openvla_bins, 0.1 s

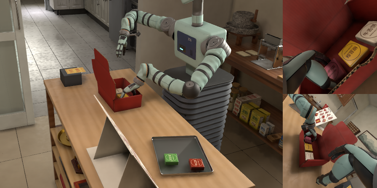R -120 -239 1943, -10 95 29, -31 25 -92, 61, tips 13 3 105, 17 76 106, 3 77 105. L -73 40 1790, -4 89 45, 90 -16 41, 53, tips 13 -6 105, 18 -72 106, 4 -72 105. Base. Camera 877, 5 -89 -46

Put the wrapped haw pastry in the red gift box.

128 128 128 128 128 128 194 128 128 128 128 128 128 128 128 128 128 128 128 128 128 128 179 128 129 128 128 128 128 128 127 128 128 128 128
